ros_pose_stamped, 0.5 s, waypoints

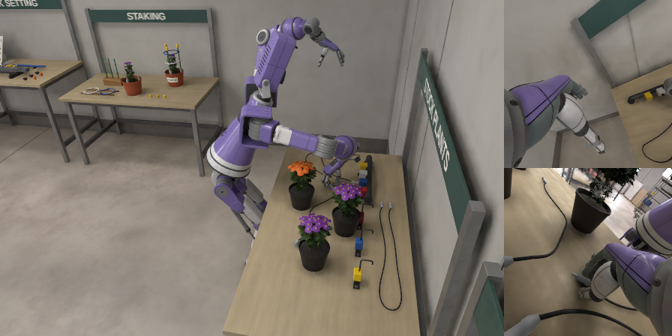R 419 -142 15, 3 -4 -100, -95 -31 -2, 27, tips 15 26 124, 24 68 125, 6 68 125, -10 40 66. L 431 223 526, 0 0 -100, -100 0 0, 96, tips 15 12 123, 21 -106 124, 4 -106 125, -13 -107 122. Base. Camera 134 -1840 1231, -6 84 -54, 100 4 -5
right_pose: {position: {x: 0.4195, y: -0.1420, z: 0.0151}, orientation: {x: 0.808, y: -0.589, z: 0.027, w: 0.008}}
right_gripper: {position: 0.0269}
right_thumb: {thumb_x: 0.0149, thumb_y: 0.0258, thumb_z: 0.1242}
right_index: {index_x: 0.0237, index_y: 0.0678, index_z: 0.1253}
right_middle: {middle_x: 0.0061, middle_y: 0.0678, middle_z: 0.1249}
right_ring: {ring_x: -0.0100, ring_y: 0.0404, ring_z: 0.0659}
left_pose: {position: {x: 0.4306, y: 0.2225, z: 0.5262}, orientation: {x: -0.707, y: 0.707, z: 0.000, w: 0.000}}
left_gripper: {position: 0.0960}
left_thumb: {thumb_x: 0.0150, thumb_y: 0.0120, thumb_z: 0.1231}
left_index: {index_x: 0.0211, index_y: -0.1057, index_z: 0.1242}
left_middle: {middle_x: 0.0040, middle_y: -0.1062, middle_z: 0.1253}
left_ring: {ring_x: -0.0126, ring_y: -0.1069, ring_z: 0.1215}
base: {forward: 0.0000, left: 0.0000, turn_left: 0.000}

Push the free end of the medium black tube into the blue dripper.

right_pose: {position: {x: 0.4198, y: -0.1419, z: 0.0120}, orientation: {x: 0.808, y: -0.588, z: 0.028, w: 0.007}}
right_gripper: {position: 0.0191}
right_thumb: {thumb_x: 0.0149, thumb_y: 0.0299, thumb_z: 0.1242}
right_index: {index_x: 0.0237, index_y: 0.0636, index_z: 0.1252}
right_middle: {middle_x: 0.0061, middle_y: 0.0645, middle_z: 0.1254}
right_ring: {ring_x: -0.0100, ring_y: 0.0404, ring_z: 0.0653}
left_pose: {position: {x: 0.4306, y: 0.2225, z: 0.5261}, orientation: {x: -0.707, y: 0.707, z: 0.000, w: 0.000}}
base: {forward: -0.0001, left: 0.0000, turn_left: 0.000}
